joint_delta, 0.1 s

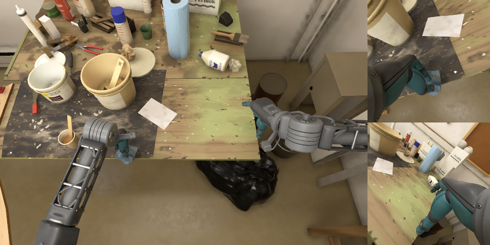R joints 83 39 -90 117 36 -71 75, 546 -44 938, 21 5 -98, 95 21 21, 72, tips 15 -13 123, 15 106 124, 6 43 74, -10 40 66. L joints 44 61 -46 91 63 -81 26, 533 406 822, -41 -2 -91, -91 -6 41, 5, tips 15 -32 124, 16 -60 125, 6 -44 74, -10 -40 66. Torso joints 359. Base. Camera 233 201 1587, 46 -3 -89, -13 -99 -4

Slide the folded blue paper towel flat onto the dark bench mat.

R500500500500500499500499t500500500i500500500m500500500r500500499 L491511503514505503505501t500500500i499497500m500500500r500500500 B500500500
